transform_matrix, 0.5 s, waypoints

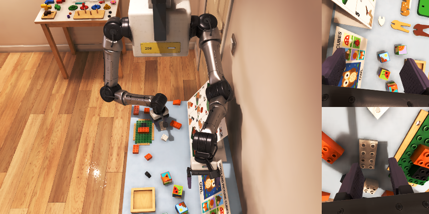R 303 -14 50, 0 0 -100, 50 -87 0, 44. L 794 162 307, 57 0 -82, 0 -100 0, 94. Base. Camera 1210 20 1285, -64 -2 -77, 0 100 -2
right matrix: 0.866 0.500 0.002 0.303 0.500 -0.866 -0.002 -0.014 0.001 0.003 -1.000 0.050; gripper: 0.044
left matrix: 0.824 -0.002 0.566 0.794 -0.002 -1.000 -0.001 0.162 0.566 -0.001 -0.824 0.307; gripper: 0.094
base: 0.000 0.000 0.000

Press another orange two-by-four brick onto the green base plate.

right matrix: 0.510 0.860 -0.003 0.302 0.860 -0.510 -0.001 0.080 -0.002 -0.003 -1.000 0.046
left matrix: 0.825 -0.003 0.566 0.794 -0.002 -1.000 -0.001 0.162 0.566 0.000 -0.825 0.306
